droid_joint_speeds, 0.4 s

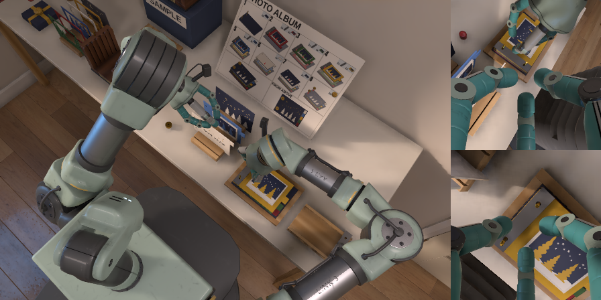R joints 99 23 -98 114 -114 79 -31, 444 10 893, 12 27 -95, 21 -95 -24, 31, tips 0 -23 146, 20 12 146, -20 12 146. L joints 146 -16 143 127 44 104 140, 408 139 1035, 17 -73 -67, -38 -67 63, 19, tips 0 18 147, 15 -9 147, -15 -9 147. Torso joints 278. Base. Camera 84 -161 1802, 33 26 -91, 65 -76 2

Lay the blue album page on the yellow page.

[-0.11, 0.28, 0.08, 0.21, -0.18, -0.41, -0.31, 0.86, 0.000, 0.013, 0.000, -0.012, -0.007, 0.000, 0.011, -0.007, 0.000, 0.00, 0.00, 0.00, 0.00, 0.00, 0.00, 0.00, 0.86, 0.000, 0.000, 0.000, 0.000, 0.000, 0.000, 0.000, 0.000, 0.000, 0.000, 0.000, 0.000, 0.000]
